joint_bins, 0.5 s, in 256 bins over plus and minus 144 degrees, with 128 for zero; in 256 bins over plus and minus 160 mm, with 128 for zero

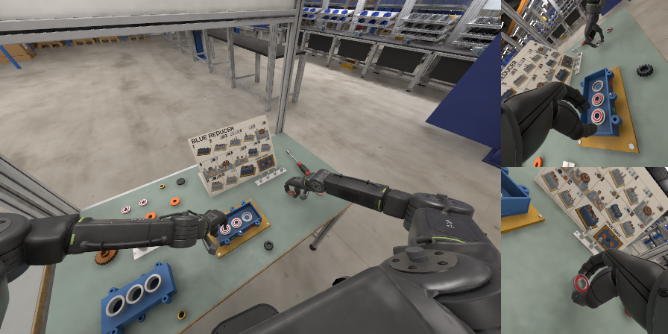R joints 26 64 -54 88 60 -29 9, 500 -372 911, 0 0 -100, 96 28 0, 29, tips 13 19 104, 20 60 105, 5 61 105, -8 35 47, -18 35 43. L joints 80 27 -118 115 28 -46 70, 409 -16 983, 0 0 -100, -67 74 0, 26, tips 13 -20 105, 20 -59 105, 5 -59 105, -8 -34 55, -18 -33 50. Torso joints 891. Base. Head -20 45. Camera 130 -30 1563, 66 -24 -71, -34 -94 0

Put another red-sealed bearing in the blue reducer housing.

132 122 125 136 127 121 120 45 128 128 128 128 128 128 128 128 128 128 128 128 128 128 128 128 128 128 128 128 128 128 85 128 128 128 128 128 128 128 128 128 128 128 128 128 128 128 128 128 128 128 128 128
